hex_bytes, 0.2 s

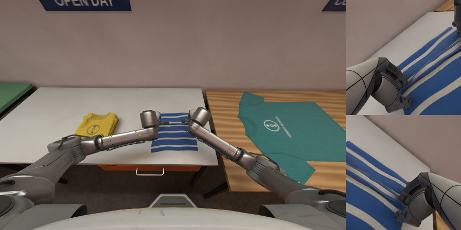R 123 653 473, 0 100 0, 0 0 100, 24, tips 15 31 134, 25 71 135, 7 71 135, -12 72 131. L -99 652 456, 0 100 0, 1 0 -100, 28, tips 15 -29 134, 25 -73 135, 7 -73 135, -11 -74 131. Base. Head 0 50. Camera 1501, 0 77 64, 100 0 0

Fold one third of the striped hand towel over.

80079E80180080080095B7EE7A280080086080080086080080085680080385F7FC8008008008EE7EE8528008007AE8007FF79F8008007A3801800800800800800
